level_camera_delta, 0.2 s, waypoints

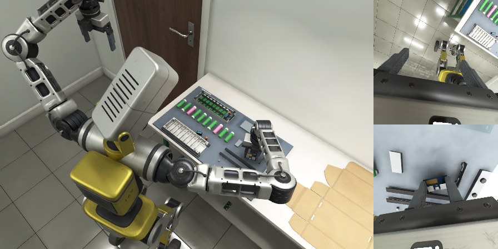R 313 1039 606, 0 100 1, 95 0 -32, 40. L -324 628 854, 0 100 0, 90 0 -44, 110. Base. Camera 1076, 1 80 60, 100 -2 0

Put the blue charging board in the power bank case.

R477473504499487500490 L500500500 B500500500
